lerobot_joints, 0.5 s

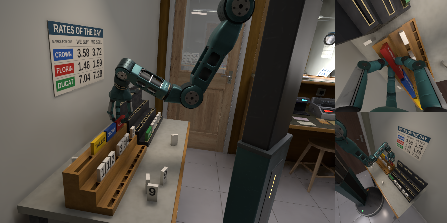R joints -47 16 100 -39 -96 -118, 415 254 165, 6 4 -100, -91 42 -3, 16, tips 0 -15 152, 16 9 152, -13 8 152. Torso joints 844. Base. Camera -324 753 503, 64 -70 -31, -72 -69 7
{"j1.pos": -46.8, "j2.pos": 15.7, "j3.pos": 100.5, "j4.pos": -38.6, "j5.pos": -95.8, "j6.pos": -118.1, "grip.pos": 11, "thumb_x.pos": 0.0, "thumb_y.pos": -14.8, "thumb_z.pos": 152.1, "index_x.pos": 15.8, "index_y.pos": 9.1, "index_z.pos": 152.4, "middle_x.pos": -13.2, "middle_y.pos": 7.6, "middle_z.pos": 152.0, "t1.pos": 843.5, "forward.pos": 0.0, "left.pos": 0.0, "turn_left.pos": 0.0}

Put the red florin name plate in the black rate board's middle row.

{"j1.pos": -45.6, "j2.pos": 17.0, "j3.pos": 106.8, "j4.pos": -38.8, "j5.pos": -101.0, "j6.pos": -123.8, "grip.pos": 0, "thumb_x.pos": 0.0, "thumb_y.pos": 0.3, "thumb_z.pos": 144.0, "index_x.pos": -6.2, "index_y.pos": -3.9, "index_z.pos": 138.4, "middle_x.pos": 5.3, "middle_y.pos": -2.8, "middle_z.pos": 140.4, "t1.pos": 843.5, "forward.pos": 0.0, "left.pos": 0.0, "turn_left.pos": 0.0}
